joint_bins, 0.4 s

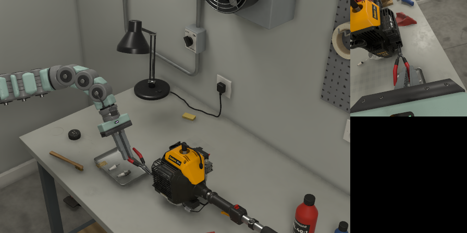R joints -33 7 -30 20 -84 -27 -132, 514 414 119, 58 -6 -81, -11 -99 -1, 9. Torso joints 531. Base. Camera 1712 -519 1379, -58 57 -58, 70 71 -1

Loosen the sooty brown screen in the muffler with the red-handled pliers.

135 129 129 127 134 129 125 0 128 128 128 128
